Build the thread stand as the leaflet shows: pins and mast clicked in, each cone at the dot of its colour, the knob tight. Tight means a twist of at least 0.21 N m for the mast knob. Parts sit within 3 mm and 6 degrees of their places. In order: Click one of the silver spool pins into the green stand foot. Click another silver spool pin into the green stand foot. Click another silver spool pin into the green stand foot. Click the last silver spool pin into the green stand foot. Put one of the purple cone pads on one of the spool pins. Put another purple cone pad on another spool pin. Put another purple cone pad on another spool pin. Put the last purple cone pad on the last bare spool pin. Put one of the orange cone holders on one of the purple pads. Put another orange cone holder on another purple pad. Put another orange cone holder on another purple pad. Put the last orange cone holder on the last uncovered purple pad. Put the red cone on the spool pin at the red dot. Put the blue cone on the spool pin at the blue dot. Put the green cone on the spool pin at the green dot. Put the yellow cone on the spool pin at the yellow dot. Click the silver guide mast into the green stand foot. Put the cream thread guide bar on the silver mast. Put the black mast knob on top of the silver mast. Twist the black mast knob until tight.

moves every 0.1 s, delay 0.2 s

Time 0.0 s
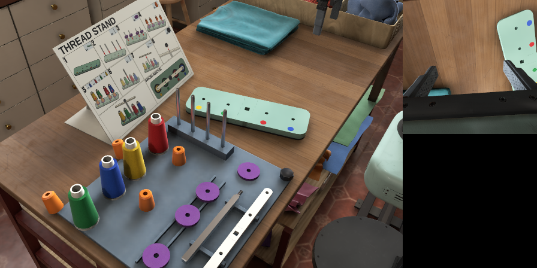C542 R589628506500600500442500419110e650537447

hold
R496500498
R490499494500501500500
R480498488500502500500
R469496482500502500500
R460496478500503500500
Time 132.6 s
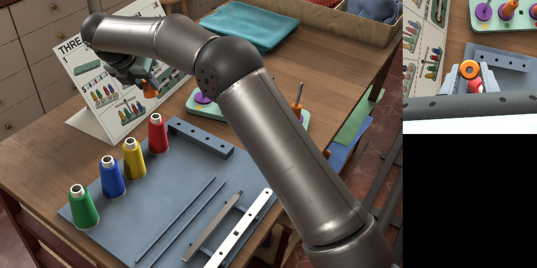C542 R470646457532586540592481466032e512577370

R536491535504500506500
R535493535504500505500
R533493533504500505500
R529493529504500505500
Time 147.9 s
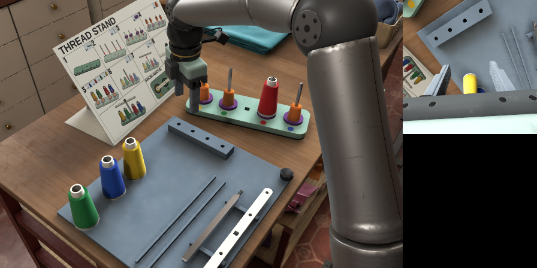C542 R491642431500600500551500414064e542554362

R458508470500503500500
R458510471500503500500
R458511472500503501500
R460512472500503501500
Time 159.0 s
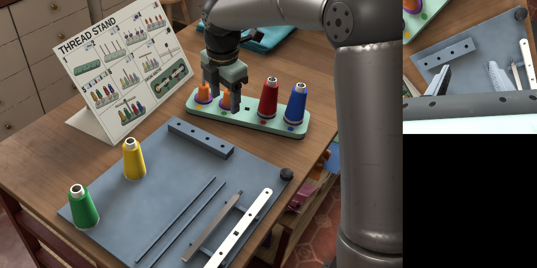C542 R514641430509599507560500420064e549548354

R456502472502495499500
R456503472502495499500
R456503473501495498500
R456504473501495498500
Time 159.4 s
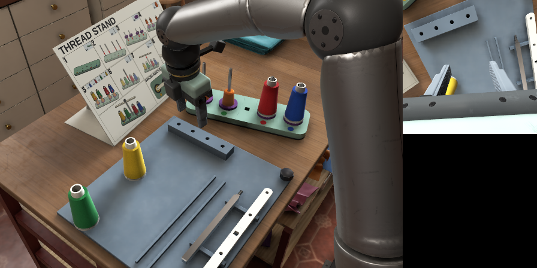C542 R495642418511599510566500425064e542547349

R456506472502495499500
R457507472502495499500
R456507473501495498500
R456508473501495498500
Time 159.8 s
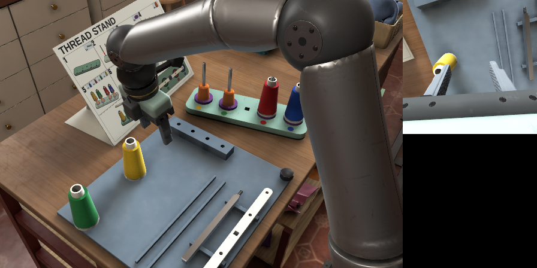C542 R476643405513598514572500430064e534549347

R457509473502495499500
R457510473502496499500
R458510474502496499500
R461510476502495499500
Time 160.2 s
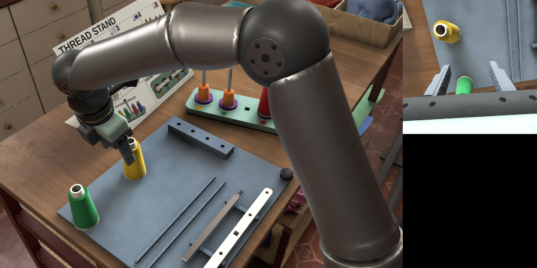C542 R457647392514597517577500436064e523553347

R469508480501496499500
R479506486
R489503493501499500500
R496501498
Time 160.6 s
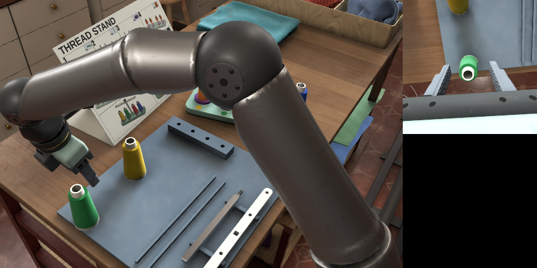C542 R440651382515597520581500441064e511560345

hold
hold
hold
hold
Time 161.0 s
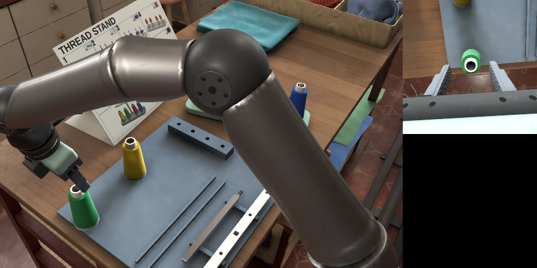C542 R437652380515597521581500442064e509561345

R500505500
R501512499
R501523499499500500500e496507507
R500529499e494510509
R500527500
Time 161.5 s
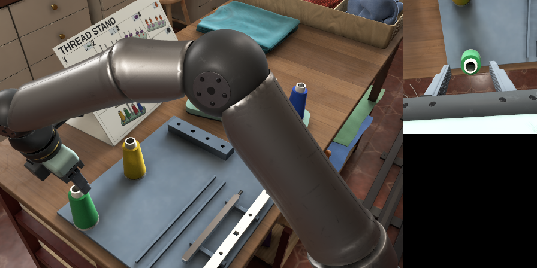C542 R438655380515597521581500442064e509562345

R500521500
R500513500
R500508500
R500504500
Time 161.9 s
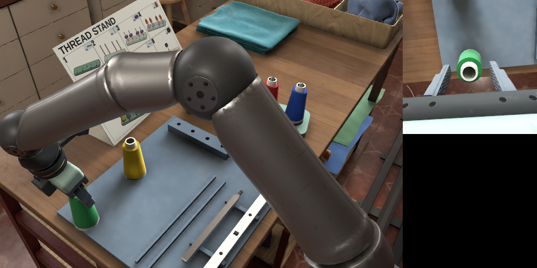C542 R438666379515597520581500442064e506566348

hold
R500501500
R500500500500500500460
R500500500500500500460
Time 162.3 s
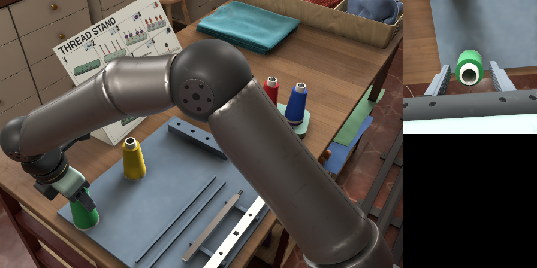C542 R438668379515597520581500442064e505566348

R500500500500500500460
R500500500500500500490
R500499500500500500490
R500494500500500500490
R500488500
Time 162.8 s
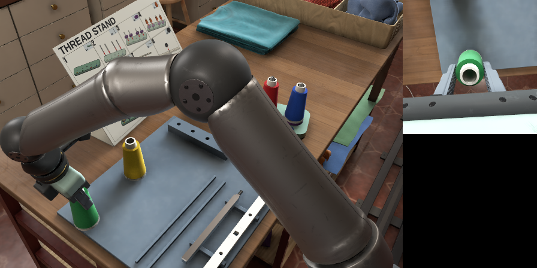C542 R438668379515597520581499442043e505567348

R500479500
R500473500
R500476500
R500484500
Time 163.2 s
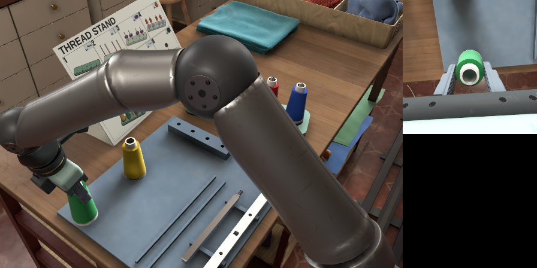C542 R438661379515597520581500442043e506565347

R500493500
hold
hold
R503496504
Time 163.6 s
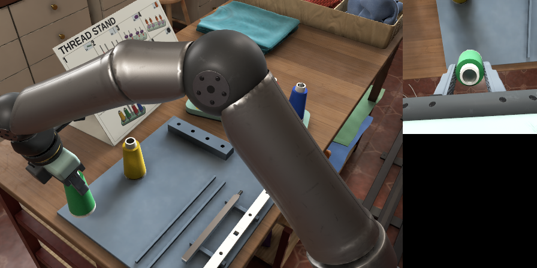C542 R438656379515597520581499442043e509562346

R508490510500499500500
R515482518500498500500
R520476524500498500500
R525471529500498500500
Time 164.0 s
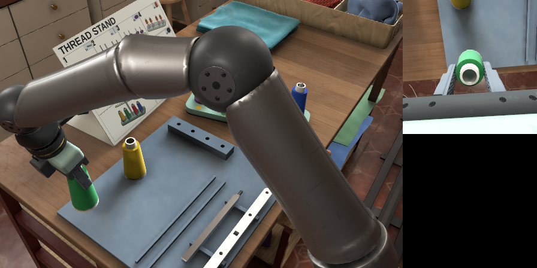C542 R440653383515597521582499443043e510561346

R527470531500498500500
R528471532500498500500
R529474534500498500500
R531480537500497500500
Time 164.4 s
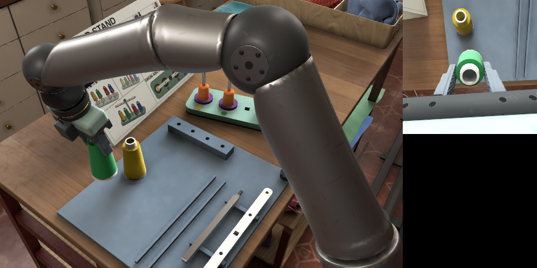C542 R451640396514597521584500445043e520556348

R533486539500497499500
R533491539501497499500
R533493540501497500500
R534494540500497500500
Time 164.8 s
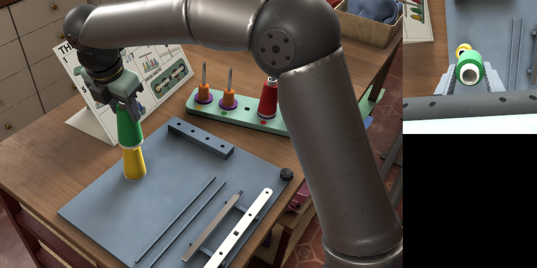C542 R464632412514597521586499449043e528553351

R534495540500498500500
R534495540500498500500
R534494540500497500500
R534494540500497500500
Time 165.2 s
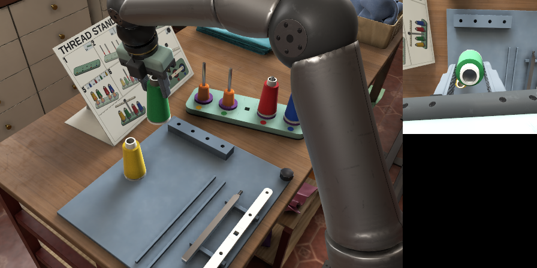C542 R479630430513597522588499452043e534553356

R534495539501497500500
R534495539501497500500
R534494540500497500500
R533496540500497500500
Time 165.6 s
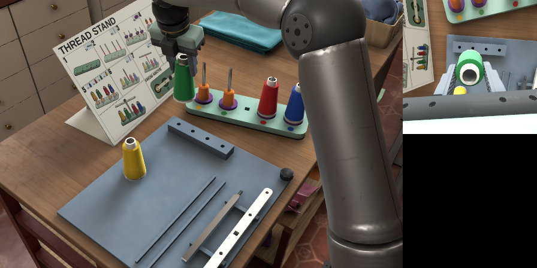C542 R493628448512597523590499457043e539555363

R534497540500497500500
R534497539501497500500
R533498540501497500500
R531499537500498500500
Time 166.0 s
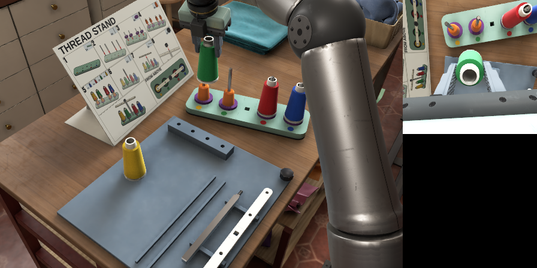C542 R508626466511597523592499461043e544561372

R528501533500498500500
R521501524
R513500515501499500500
R506500507
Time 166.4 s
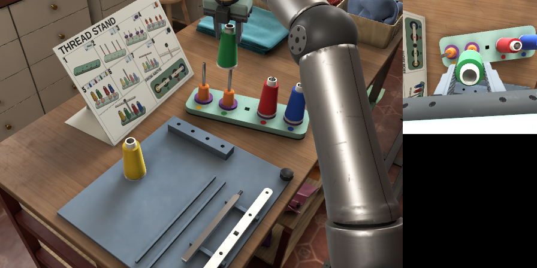C542 R521626482510597523593499464043e547571383

R502500502
hold
hold
R500506500
R499514500
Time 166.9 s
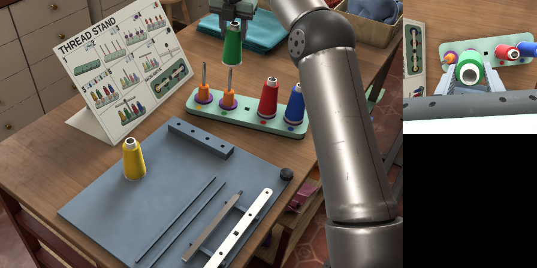C542 R523626485509597524594500465043e548574386

R499526500
R500535499
R500541499
R499543500
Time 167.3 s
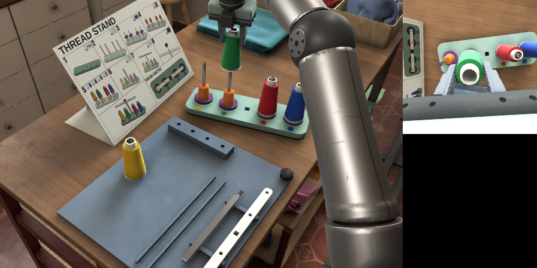C542 R522632485510597524594499465043e548574386

R499541500
R500537500
R500529500
R500523500
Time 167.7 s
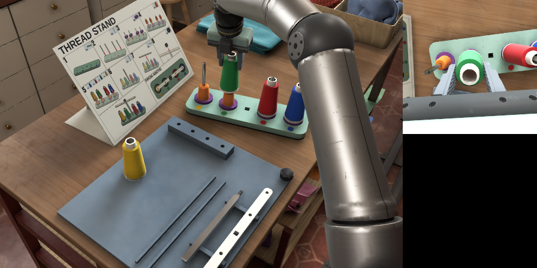C542 R522651484510597524594499465043e549577388

R500514500
R500509499
hold
R500502500
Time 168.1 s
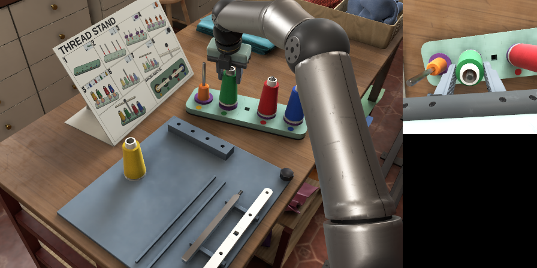C542 R522661484510597524594499465043e548579389

hold
hold
hold
R500500500500500500521
hold
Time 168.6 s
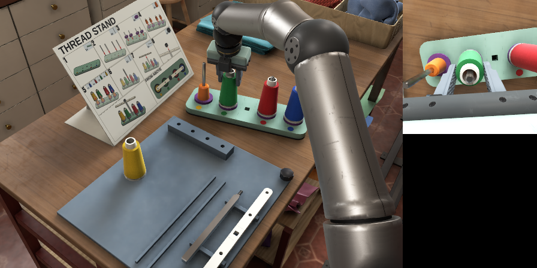C542 R522662484509597524594500465043e548580390

hold
hold
R500497500
R500490499
R498480498
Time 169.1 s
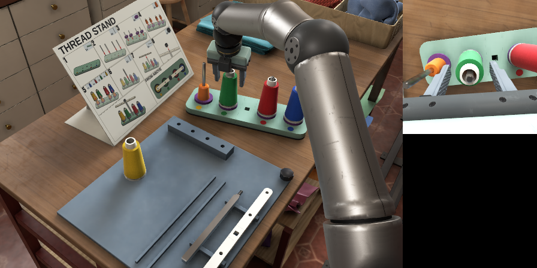C542 R522662484509597524594500465064e548580390

R495470496
R489468489501500499500
R482475480502500499500
R474482473503500499500
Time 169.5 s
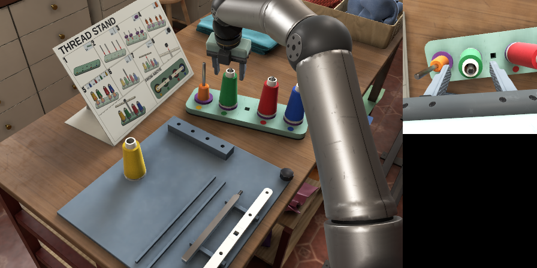C542 R521654484509597524594500465064e548577388

R468487467503500498500
R465491463504500498500
R464494462504500498500
R464496463504500498500
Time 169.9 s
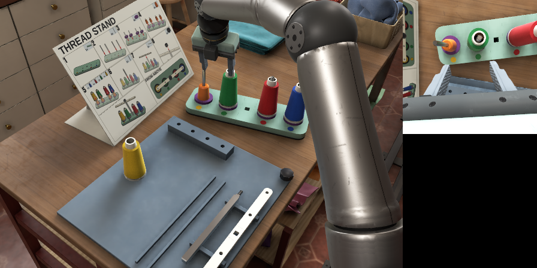C542 R511645472511595528594499465064e544566378

R463498463504500499500e487487478
R463500462503500499500e487489480
R464501462503500498500e484491480
R464504463504500498500
